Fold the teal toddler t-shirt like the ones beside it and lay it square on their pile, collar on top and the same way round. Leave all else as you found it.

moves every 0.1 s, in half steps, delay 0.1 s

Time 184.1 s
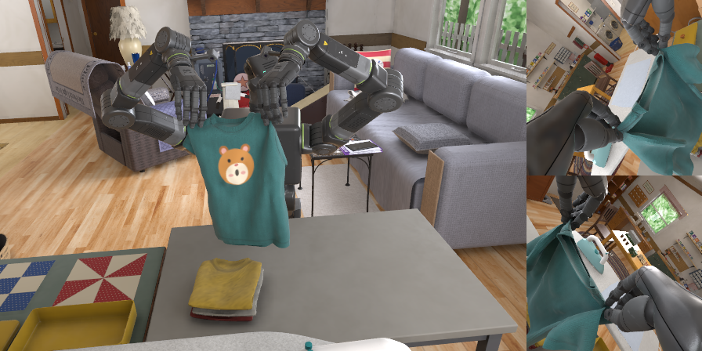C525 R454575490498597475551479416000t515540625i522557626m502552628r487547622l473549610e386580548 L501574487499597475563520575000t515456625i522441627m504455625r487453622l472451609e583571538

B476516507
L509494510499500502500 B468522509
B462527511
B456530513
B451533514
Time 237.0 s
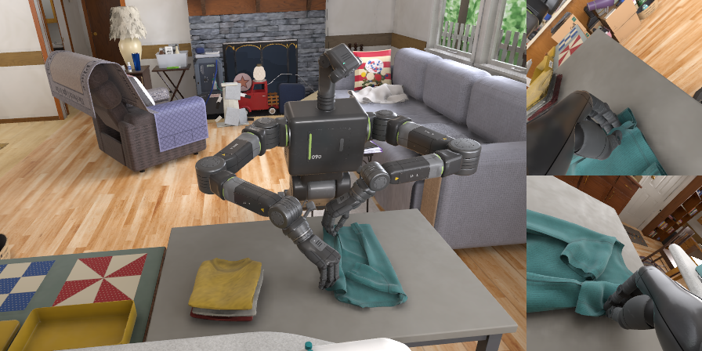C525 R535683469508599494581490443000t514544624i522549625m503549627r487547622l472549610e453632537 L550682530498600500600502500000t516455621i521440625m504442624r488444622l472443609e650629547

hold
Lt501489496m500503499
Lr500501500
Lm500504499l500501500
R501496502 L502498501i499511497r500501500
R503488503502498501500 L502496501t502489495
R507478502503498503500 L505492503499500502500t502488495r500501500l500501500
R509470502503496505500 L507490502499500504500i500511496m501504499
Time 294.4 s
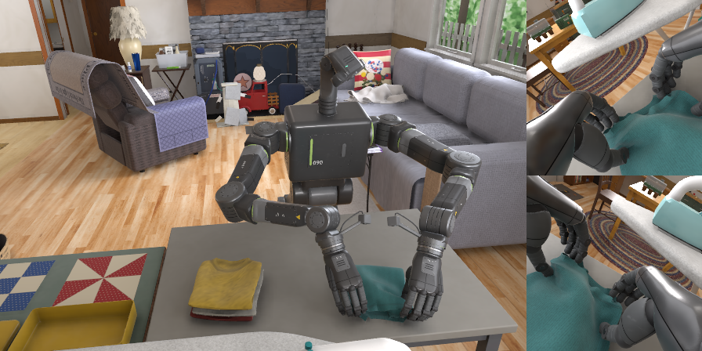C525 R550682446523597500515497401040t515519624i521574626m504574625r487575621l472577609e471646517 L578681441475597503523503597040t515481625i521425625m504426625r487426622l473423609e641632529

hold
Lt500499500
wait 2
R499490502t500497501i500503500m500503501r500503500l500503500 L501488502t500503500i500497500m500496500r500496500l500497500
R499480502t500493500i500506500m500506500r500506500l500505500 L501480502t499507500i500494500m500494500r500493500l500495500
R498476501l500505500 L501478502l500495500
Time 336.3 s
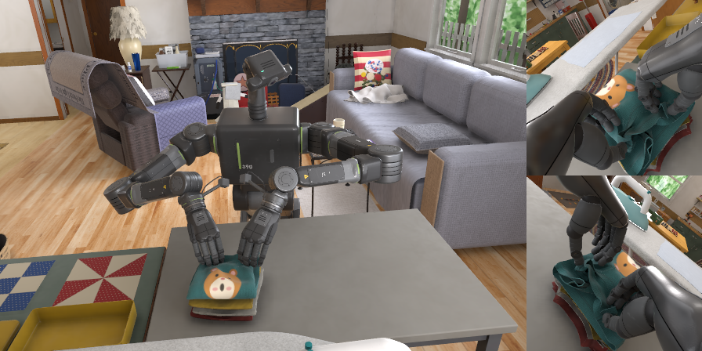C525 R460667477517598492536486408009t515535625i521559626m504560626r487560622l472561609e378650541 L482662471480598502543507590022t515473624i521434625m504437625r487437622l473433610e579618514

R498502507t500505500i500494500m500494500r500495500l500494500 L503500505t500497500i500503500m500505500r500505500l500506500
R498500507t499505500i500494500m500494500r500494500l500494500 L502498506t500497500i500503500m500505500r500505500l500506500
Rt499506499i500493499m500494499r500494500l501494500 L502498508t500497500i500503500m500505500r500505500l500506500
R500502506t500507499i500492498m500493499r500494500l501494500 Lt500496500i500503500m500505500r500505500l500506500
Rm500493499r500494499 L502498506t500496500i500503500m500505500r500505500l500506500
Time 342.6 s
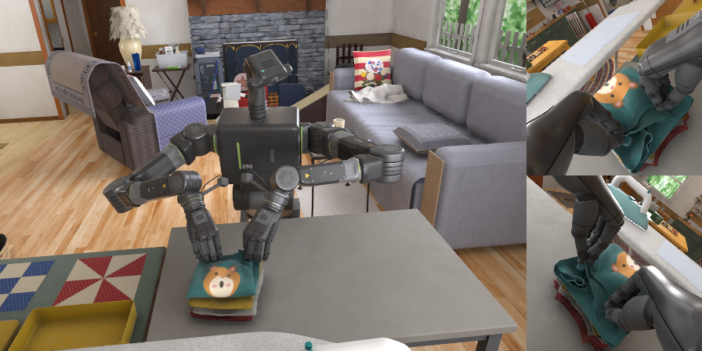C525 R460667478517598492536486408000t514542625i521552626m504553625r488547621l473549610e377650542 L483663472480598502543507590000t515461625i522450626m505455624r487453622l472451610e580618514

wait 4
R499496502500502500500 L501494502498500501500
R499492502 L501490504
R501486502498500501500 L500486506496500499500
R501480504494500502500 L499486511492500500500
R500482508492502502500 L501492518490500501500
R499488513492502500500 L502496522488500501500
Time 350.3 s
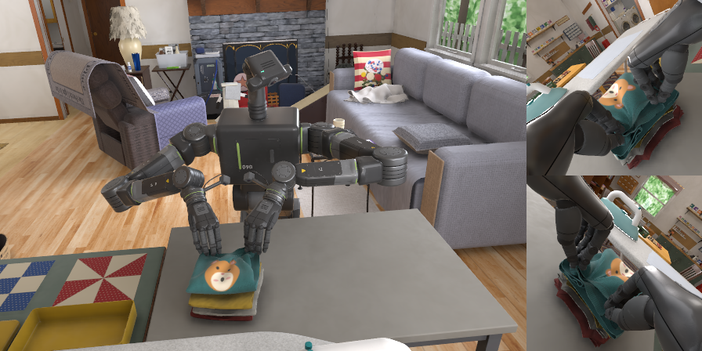C525 R459666483515596477536473411000t514542625i521552626m504553625r488547621l473549610e374652547 L483664481478595479542529586000t514460625i522450626m505455624r487453622l472451610e584621516

R500506500506500498500 L506508498504500499500
R500504500506500498500 L503506497506500498500
R500502500504500499500 L502502499
hold
hold
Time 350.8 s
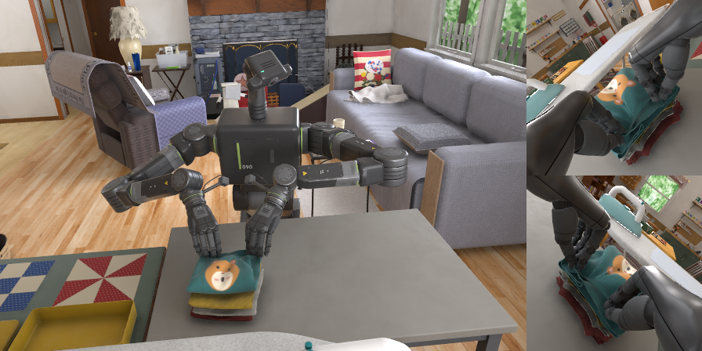C525 R459667483516597481536476410000t514542625i521552626m504553625r488547621l473549610e374652546 L484665480479596482542526587000t514460625i522450626m505455624r487453622l472451610e584621516

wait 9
R499498504504500501500t502516494i499489496m500496498r499502500l499501500 L504498509504500501500t502481493i498508497m500501499r500498500l500499500
R498496507508500500500t501504497i499499498m500503499r499508501l498507500 L508498514508502500500t501493496i498499499m499492501r500492500l499495500
R499498504512500499500t501491499i500510500m500510500r500515501l498515501 L507498511510502499500t501506499i499489501m499484502r500485500l499485500
R499498504512500499500t501486500i499514500m500512500r500518501l500516500 L504498507512500499500t501511499i499486500m500482501r500482501l500483500
R499498504512500499500t501485501i500513500m500510501r501513499l501509499 L503498505514500498500t501512500i500487498m500487500r500489500l501488500
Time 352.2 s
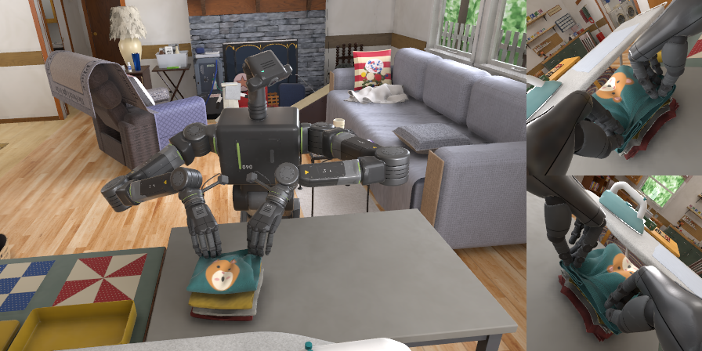C525 R458667484517598488536482408004t515539623i521557626m504559625r487558622l471560610e374651545 L485665482479597488543520588003t515462624i521444627m504444625r487442622l471441610e585620517

R497496505514500498500t500492500i500506499m500505500l501505499 L503496505514500498500t500507500i500493499
R498496507512500499500t500498500m500501500r500501500l501503500 L503496505512500499500
R498496509510500499500i500499500 L502496508510500499500
R500498506510500499500 L502496506508500500500
R499498504508500500500 L501496504508500500500
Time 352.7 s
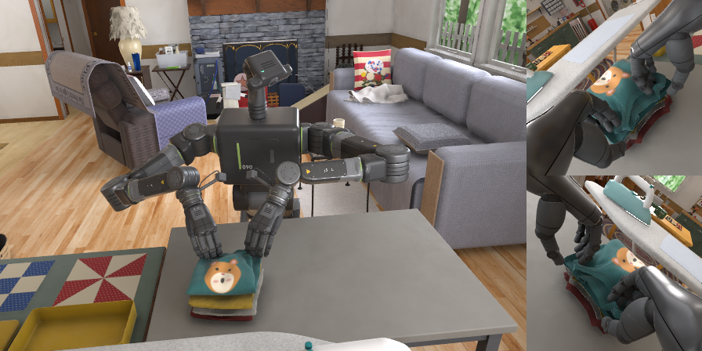C525 R458667486518598499536492407023t515528624i521566625m504566625r488567622l472568609e375649544 L486665484480598499543510590022t515472624i521435625m504435625r487434622l472433610e585619517

R501496504506500500500 L501498504508500498500
R501496504504500501500 L501498504506500498500
R501498502502500499500
Rr500499499
hold
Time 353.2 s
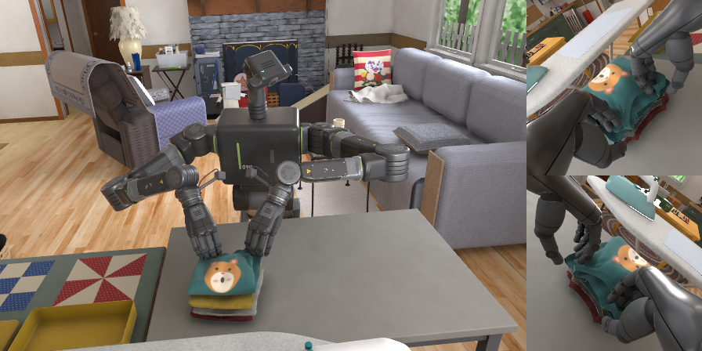C525 R458667486518598503536496407022t515528624i521565625m504566625r488566622l473568609e375649543 L486665485480598504543505590022t515472624i521435625m504435625r487434622l472433610e585618517

hold
L501500502
R501500502 L502502499
Rr500500501 L504504499e501494502
L508502498e507496504
L510498499
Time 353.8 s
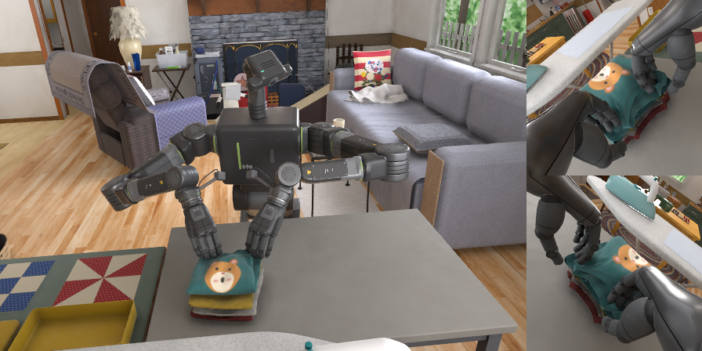C525 R458667486518598503536496407022t515528624i521565625m504566625r488566622l473568609e375648543 L487666484480598504543505590022t515472624i521435625m504435625r487434622l472433610e586618517

L512500499
L510498497
L508498498
R501494504
R500492506
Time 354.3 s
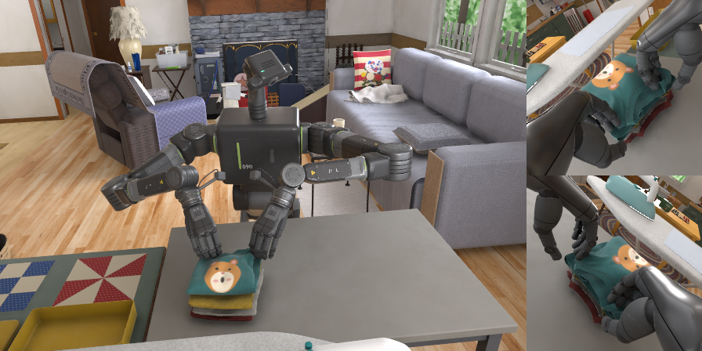C525 R458667486518598503536496407022t515528624i521565625m504566625r488566622l473568609e375648543 L489666483480598504543505590022t515472624i521435625m504435625r487434622l472433610e587618518

R502494508r500500499
R503498512
R504502514
R504504514
R503504512
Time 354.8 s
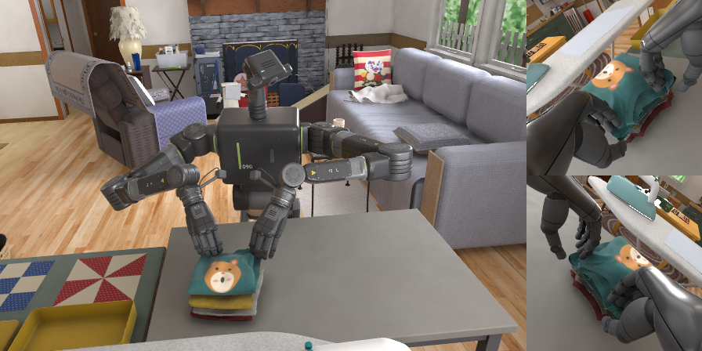C525 R458667489518598503536496407022t515528624i521565625m504566625r488566621l473568609e375649544 L489666483480598504543505590022t515472624i521435625m504435625r487434622l472433610e587618518

R501504510r500500501
hold
R501500504
Rr500499500
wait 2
R501494502 L502494501
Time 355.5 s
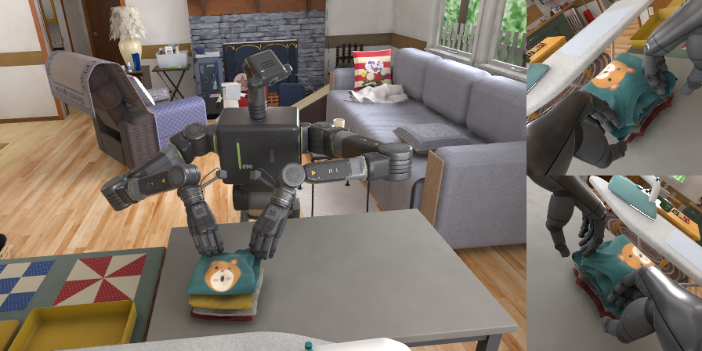C525 R458668490518598503536496407022t515528624i521565625m504566625r487567622l473568609e374649545 L489666483480598504543505590022t515472624i521435625m504435625r487434622l472433610e587618518

R501486502502498499500r500498500 L502488501
R501472502502496499500 L502480501
R501462502500496500500r500499500 L504474501
R501454502498494501500r500501500e501474489 L507468502
R502454499500490500500e503472487 L509466502
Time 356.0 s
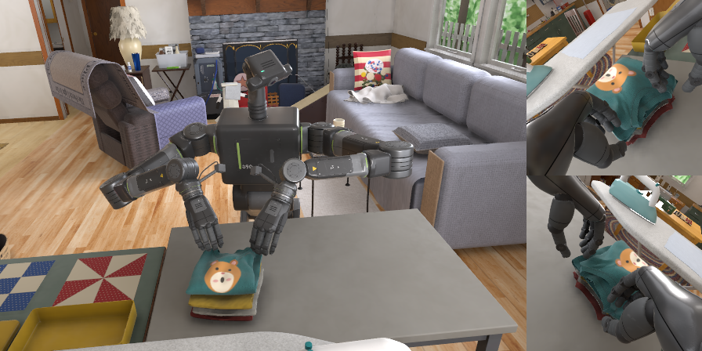C525 R458660490518598504539496408022t515528624i521565625m504566625r487565622l473568609e375645543 L490661483480598504543505590022t515472624i521435625m504435625r487434622l472433610e588616519

R500462500500488500500 L509472502
R500474500500486500500 L510480499
R501484496498486499500 L512484497498502501500
R502488491497484497500 L514486498498504501500
R503492489495482497500 L515488500498506499500
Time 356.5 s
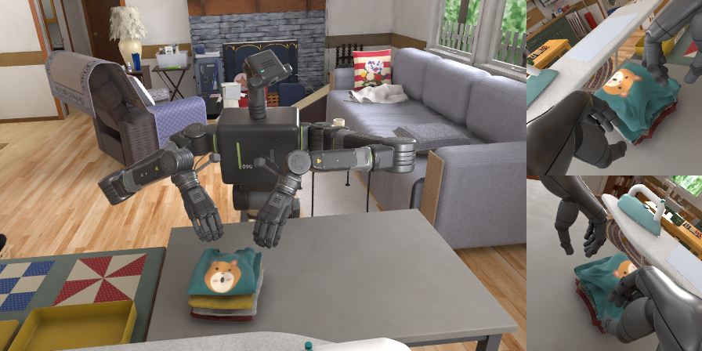C525 R459654489518598505551495414022t515528624i521565625m504566625r487566622l473568609e375642541 L493656483480598504544506590022t515472624i521435625m504435625r487434622l472433610e591614521

R502492485493482498500 L514490498498508499500
R503492479493480496500 L514490498498510499500
R504494474492480494500 L514490498496512499500
R505494470490478492500 L516492498495514497500
R506494467488478493500 L518492497495516497500
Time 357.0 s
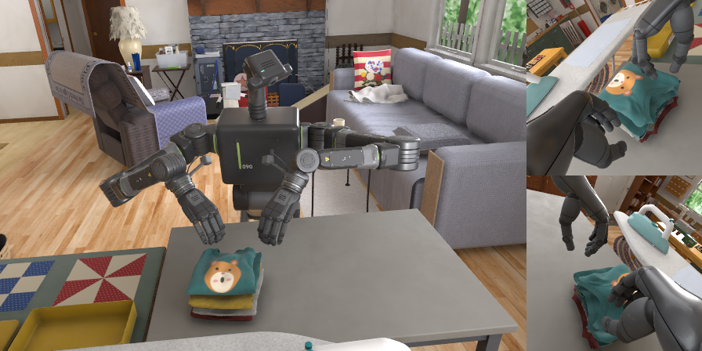C525 R460653482522598502566487426022t515528624i521565625m504566625r487566622l473568609e377644540 L497654482483598502553507584022t515472624i521435625m504435625r487434622l472433610e594614523

R505496464487476491500 L518492497493518498500
R506496459487474489500 L520494497493518498500e516498514
R507496455485474489500 L519494495493520498500
R508496450483474490500 L521494494493522498500
R507498447482472488500 L522496496491524496500
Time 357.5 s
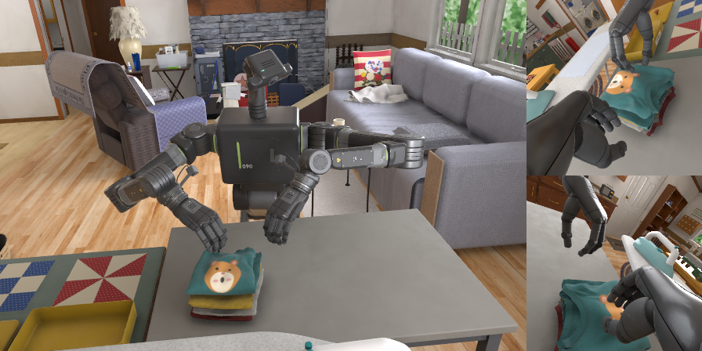C525 R462652469531595496579472446022t515528624i521565625m504566625r487566622l473568609e383648536 L502653480485599499568511573022t515472624i521435625m504435625r487434622l472433610e599614527

R507500447482470488500 L522496496491524496500
R507498447483472490500 L520496497493522498500
R506498451485474489500 L520496497493522498500
R506498459485478489500 L518496497493520498500
R504500466488482493500 L512498499493516498500
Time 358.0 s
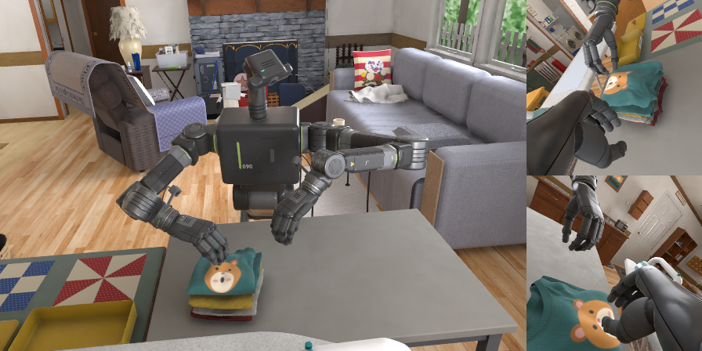C525 R464652455543590492586457472022t515528624i521565625m504566625r487566622l473568609e394649529 L508652478487599495582514556022t515472624i521435625m504435625r487434622l472433610e603617530

R502498475490486494500 L508498500495510497500
R502496485493490496500 L506498500498508499500
R500498494
hold
hold
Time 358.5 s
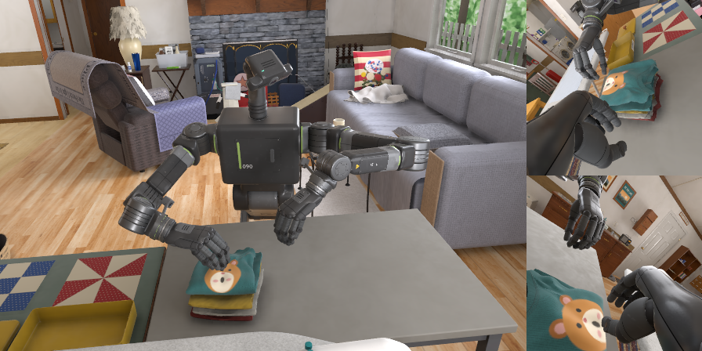C525 R465652451546588491586453481022t515528624i521565625m504566625r487566622l473568609e399648525 L509652478488599493585514550022t515472624i521435625m504435625r487434622l472433610e603617531

hold
hold
hold
R499498502
R497498503
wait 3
Rt504502500i500505501m500501501
Rt527513498i501526501m500513504r500505501l500501500
Rt546532485i503548494m500538504r498527502l496511500
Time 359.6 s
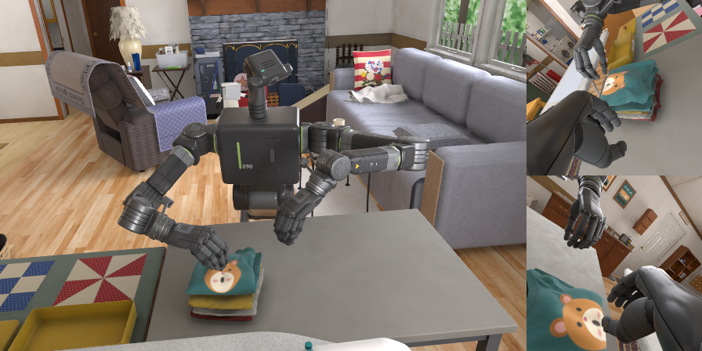C525 R464652451546588491586453481023t518529624i521569626m504567626r487566622l473568609e399648526 L509652478488599493585514550022t515472624i521435625m504435625r487434622l472433610e603617531

Rt545549469i505565475m500566490r496556493l492525496
Rt520556458i504549472m501565478r496565478l490541485
Rt493546464i503526479l491538481
Rt490524480l496524484
Rt491509493i500504496m500509491r499509491
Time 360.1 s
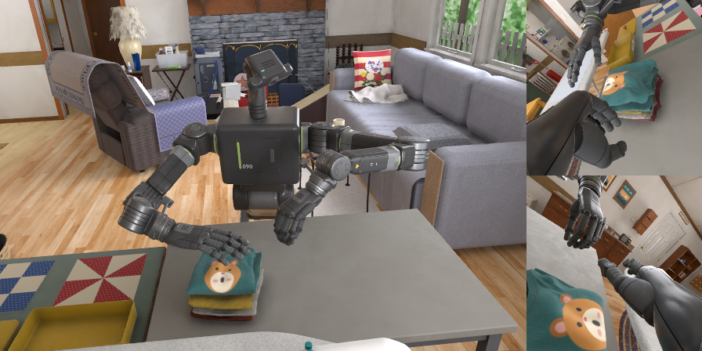C525 R464652451546588491586453481030t563598578i527641599m504646609r483638604l461615594e399648526 L509652478488599493585514550022t515472624i521435625m504435625r487434622l472433610e603617531

Rt494503499i500502498l500505494
R501502502t495502499l499504495
R501510504
R503522503499500498500
R503532503498498494500
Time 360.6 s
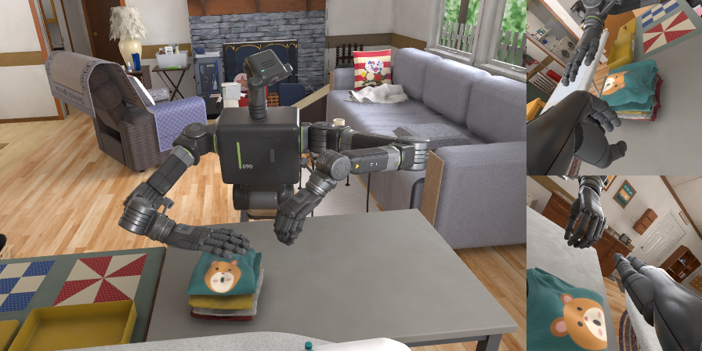C525 R465654451546588491586453481029t555604574i527643597m504653602r482645597l460622585e399650526 L509652478488599493585514550022t515472624i521435625m504435625r487434622l472433610e603617531

R505540505498498494500
R506544507498498494500
R508544506498498494500
R507544504498498494500e504522507
R507544504499498496500
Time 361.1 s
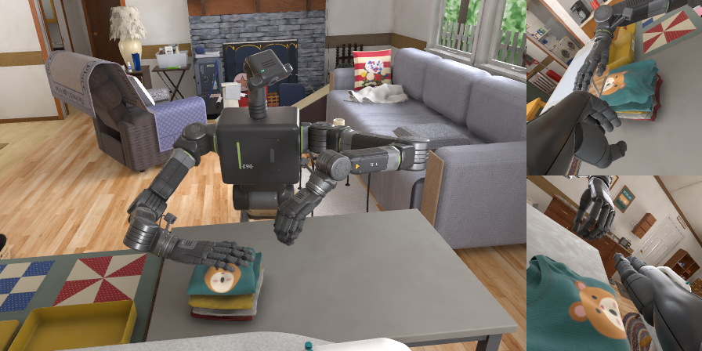C525 R467665452551586491584448483029t555604574i527643597m504653602r482645597l460623585e400657529 L509652478488599493585514550022t515472624i521435625m504435625r487434622l472433610e603617531

R505542505499498496500
R505536505498498494500
R503526505
R501514504
hold
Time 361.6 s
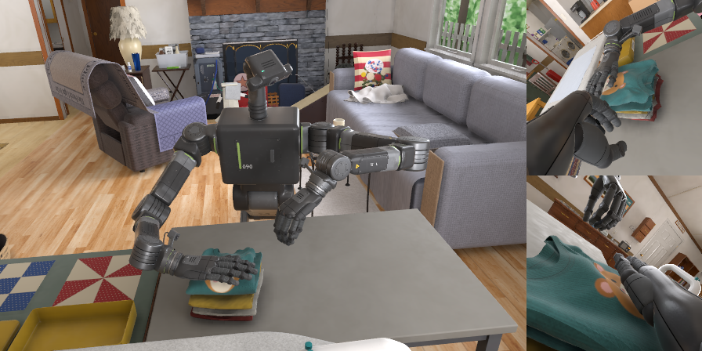C525 R468675452554584491582445485029t555604574i527643597m504653602r482645597l460623585e402662530 L509652478488599493585514550022t515472624i521435625m504435625r487434622l472433610e603618531

hold
hold
R499500502
R499504502
R499508502
R501510502
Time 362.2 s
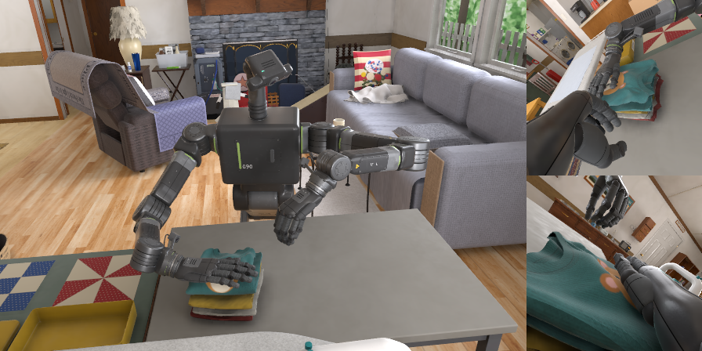C525 R468677452554584491582445485029t555604574i527643597m504653602r482645597l460623585e402662531 L509652478488599493585514550022t515472624i521435625m504435625r487434622l472433610e603618531

R501510502
R499510502
R499508502
R499508502
R501508502
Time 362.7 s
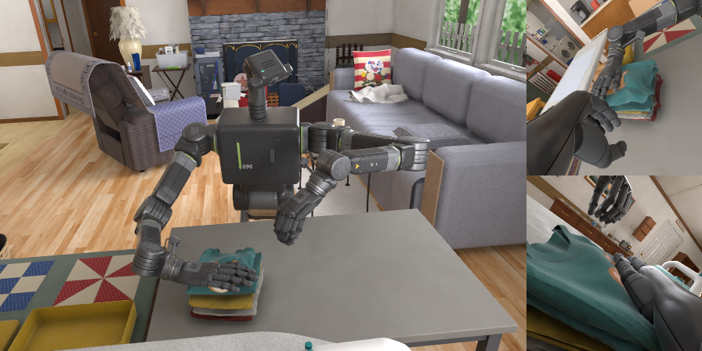C525 R468680453554584491582445485029t555604574i527643597m504653602r482645597l460623585e403664531 L509652478488599493585514550022t515472624i521435625m504435625r487434622l472433610e603618531

R501510502499500498500
R499510502
R499510502
R499508502t500500501
R501510502
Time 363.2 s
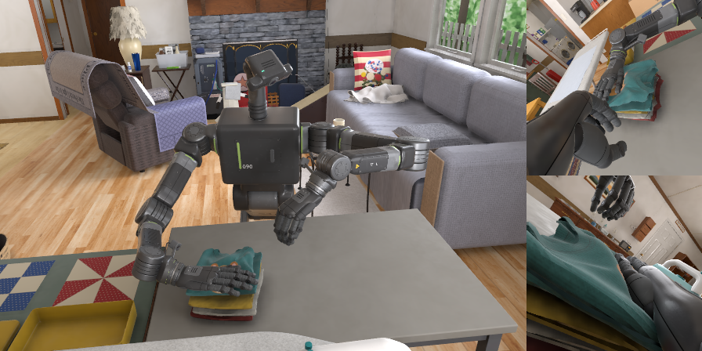C525 R468683453555583490582445485029t555604574i527643597m504653602r482645597l460623585e403665532 L509652478488599493585514550022t515472624i521435625m504435625r487434622l472433610e603618531

R499498502
hold
hold
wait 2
Rt500500499
hold
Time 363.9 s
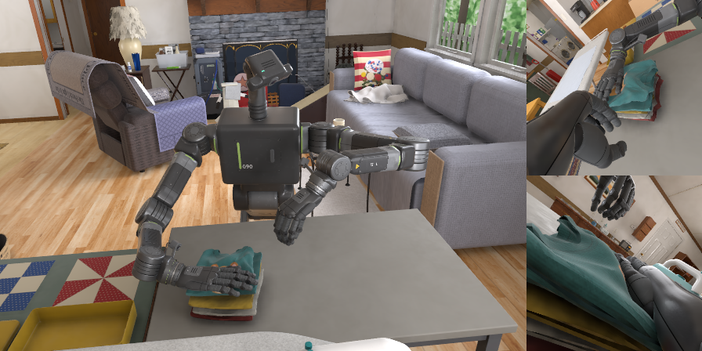C525 R468682453554583490582445485029t555604575i527643597m504653602r482645597l460623585e403665532 L509652478488599493585514550022t515472624i521435625m504435625r487434622l472433610e603618531

R498500501501500502500
R498500501499500504500
R499502502500500506500
R497502503502500506500
R497502503502500506500t499500500
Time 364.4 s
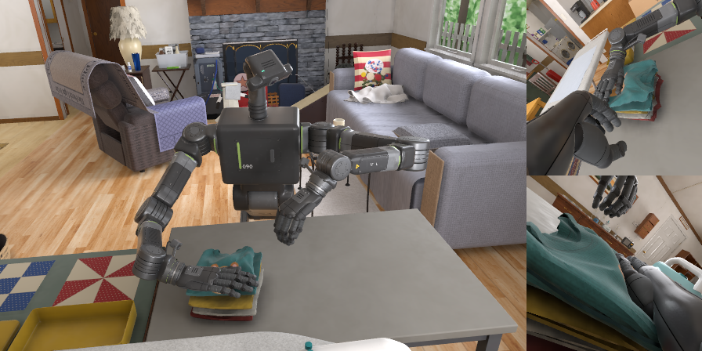C525 R468683453551586491584449485029t555604574i527643597m504653602r482645597l460623585e403664531 L509652478488599493585514550022t515472624i521435625m504435625r487434622l472433610e603618531

R496504501500500506500t498501501
R496504499500500506500t497501501
R495504497
R497502497501500504500
R498502494
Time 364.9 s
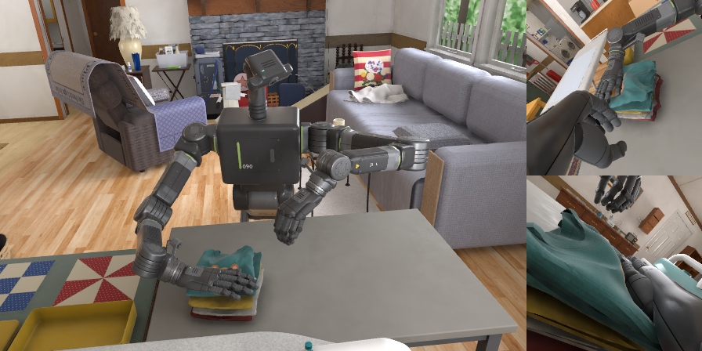C525 R467684452546588492587453484028t553605574i527644596m504653602r482645597l460623585e403662530 L509652478488599493585514550022t515472624i521435625m504435625r487434622l472433610e603618531

R498502494
R499502496
R497502497
hold
hold
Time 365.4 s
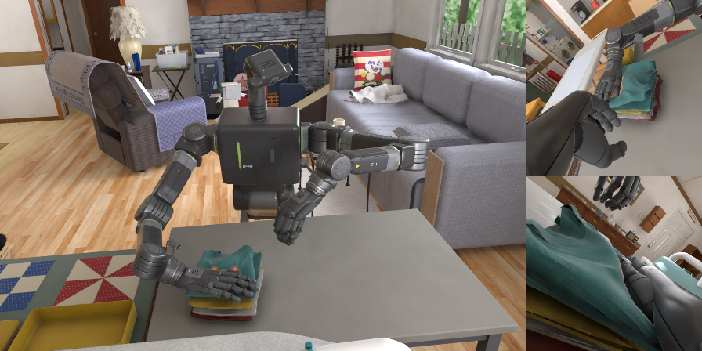C525 R467684451546588492587453484028t553605574i527644596m504653602r482645597l460623585e404661529 L509652478488599493585514550022t515472624i521435625m504435625r487434622l472433610e603618531

R500502500
Ri500500501m500501500
hold
R498506501i500499501
R498508501m500500499
R498508501
R498508501m500501498
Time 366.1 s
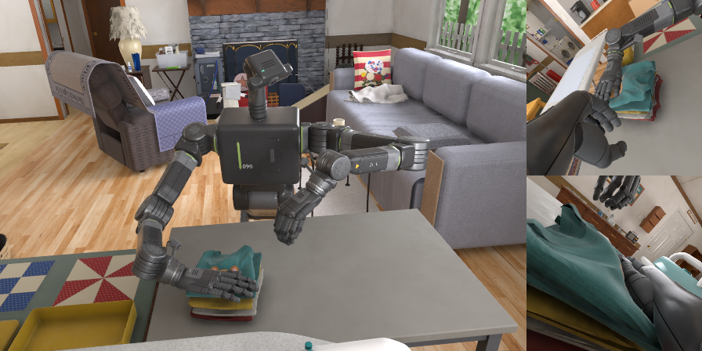C525 R467684451546588491587453484029t553605574i527643597m504654602r482645597l460623585e405661529 L509652478488599493585514550022t515472624i521435625m504435625r487434622l472433610e603618531

R498510501m500501497
hold
R498510501
Rm500502496
Rm500502496
Rm499502494
Rt498499501m499504493
R498510501m500503493
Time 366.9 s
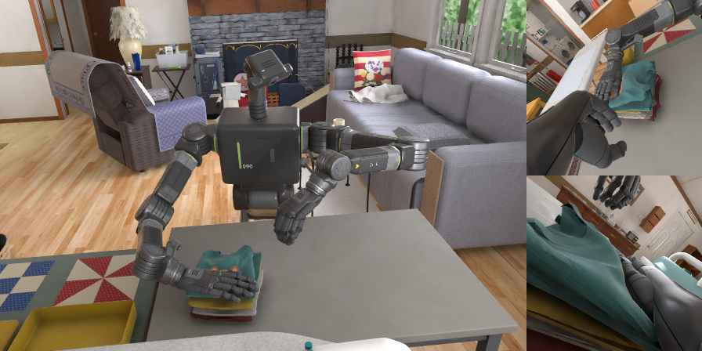C525 R467684451546588491587453484029t553605574i527644597m504655599r482645597l460623585e405661529 L509652478488599493585514550022t515472624i521435625m504435625r487434622l472433610e603618531

Rm500499502
Rt497501501i499499501
hold
Rm500498503
Rt500499501
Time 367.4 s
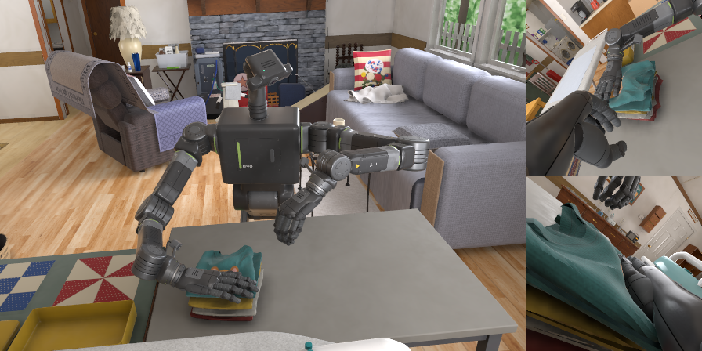C525 R467684451546588492587453484028t551605574i526643597m504654601r482645597l460623585e405661529 L509652478488599493585514550022t515472624i521435625m504435625r487434622l472433610e603618531

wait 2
Rt499500501
Rt498500501
R499504502
R499496502t499500501
R498484501t499500501i501500500
R498474501
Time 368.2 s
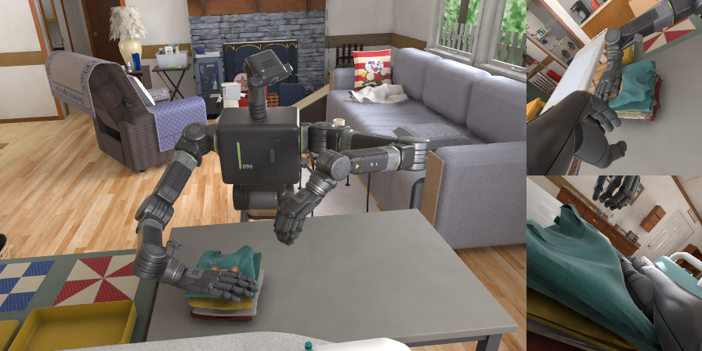C525 R467684451546589492587454484028t551605575i526643597m504653602r482645597l460623585e404661529 L509652478488599493585514550022t515472624i521435625m504435625r487434622l472433610e603618531

R499466502t501500500
R500464508t503500500
R501466518t504499499
R503470526t503499499
R503476536499498498500t498501499
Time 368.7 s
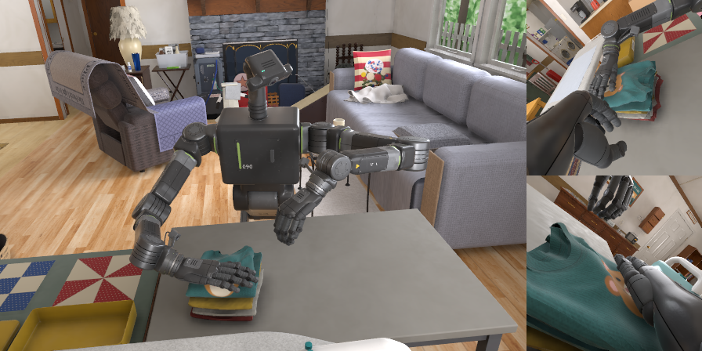C525 R467676453546589492587453484029t555604575i527643597m504653602r482645597l460623585e401660530 L509652478488599493585514550022t515472624i521435625m504435625r487434622l472433610e603617531

R503480543t494503500
R501486543501498498500t501500500
R502492541501498498500t501500500
R504498540499498498500
R504498538t501499500
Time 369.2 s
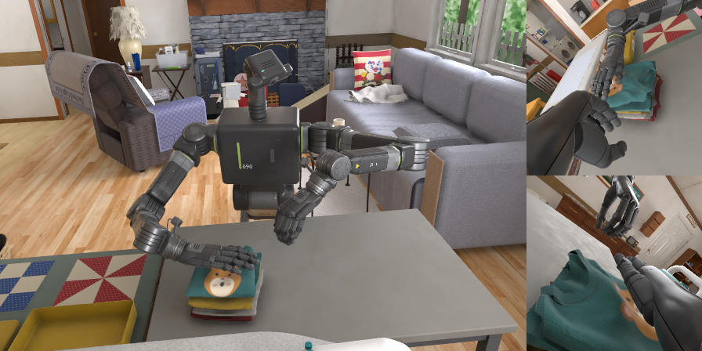C525 R468672463547588492587452486029t555604574i527643597m504653602r482645597l460623585e395664536 L509652478488599493585514550022t515472624i521435625m504435625r487434622l472433610e603618531

R501500535500498500500t499500500e480506518
R502502531t501499500
R500502523502498499500
R500500516
R500500508500498500500t501500500
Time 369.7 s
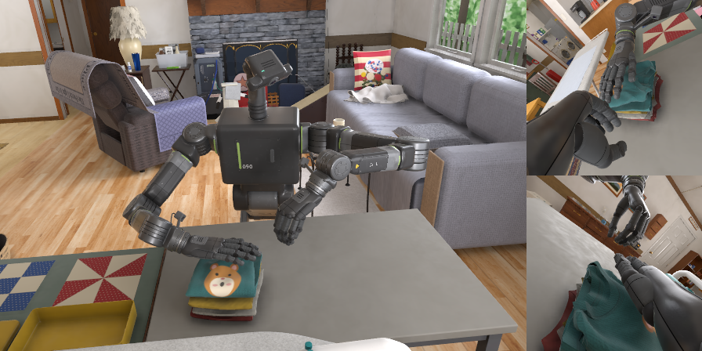C525 R468673471547588493587452487029t555604574i527643597m504653602r482645597l460623585e391666540 L509652478488599493585514550022t515472624i521435625m504435625r487434622l472433610e603618531

hold
hold
hold
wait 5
R498500507
R497502511
